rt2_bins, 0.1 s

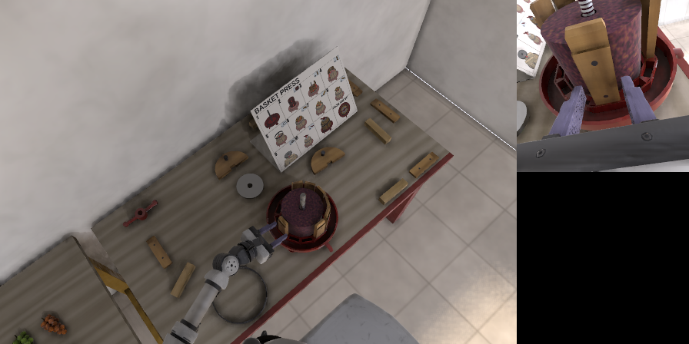R 561 -276 828, 0 -92 -38, -100 0 0, 45. Base. Camera 214 -37 2147, 38 -22 -90, -63 -77 -8

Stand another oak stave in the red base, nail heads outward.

0 132 140 132 138 129 138 139 128 128 128
